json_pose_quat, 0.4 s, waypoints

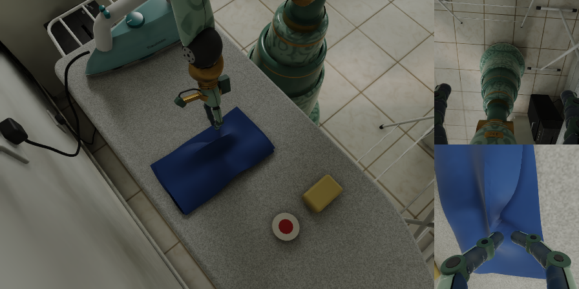R 172 -479 928, 38 -16 -91, -90 16 -41, 5, tips 0 -7 97, 0 8 97. L 357 -25 1144, 0 0 -100, 0 -100 0, 83, tips 0 50 96, 0 -49 97. Camera 383 -651 1533, -27 23 -94, 63 77 1
{"right": {"position": [0.172, -0.479, 0.928], "rotation": [0.101, -0.619, 0.756, -0.186], "gripper": 0.005, "thumb": [0.000, -0.007, 0.097], "index": [0.000, 0.008, 0.097]}, "left": {"position": [0.357, -0.025, 1.144], "rotation": [0.001, -1.000, 0.000, 0.001], "gripper": 0.083, "thumb": [0.000, 0.050, 0.096], "index": [0.000, -0.049, 0.097]}}

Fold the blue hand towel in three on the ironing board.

{"right": {"position": [0.179, -0.486, 0.922], "rotation": [0.057, -0.651, 0.744, -0.138], "gripper": 0.000, "thumb": [0.000, 0.000, 0.094], "index": [0.000, -0.003, 0.093]}, "left": {"rotation": [0.002, -1.000, 0.000, 0.001]}}
